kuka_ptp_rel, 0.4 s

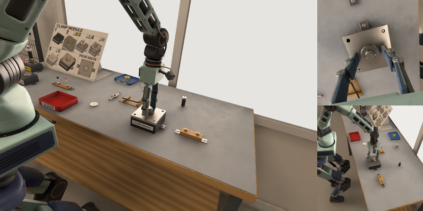R joints 50 29 31 110 -20 46 -108, 440 -195 79, 0 0 -100, -99 -16 0, 62. Torso joints 304. Base. Camera -116 -554 468, 76 43 -49, 54 -83 11

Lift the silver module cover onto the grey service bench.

PTP_REL {A1 0.05, A2 -0.07, A3 0.01, A4 0.12, A5 0.02, A6 -0.02, A7 -0.02}
GRIP(35.7)
